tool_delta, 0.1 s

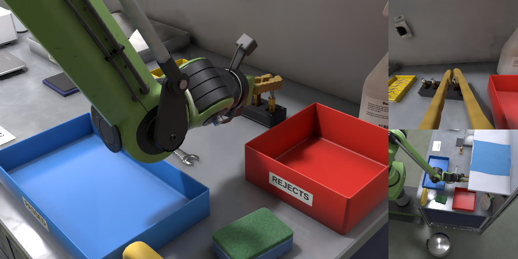R 120 393 792, 51 35 78, 84 0 -55, 2. Camera 482, -3 52 85, 100 6 0

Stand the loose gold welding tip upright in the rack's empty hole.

R513501489500500500525
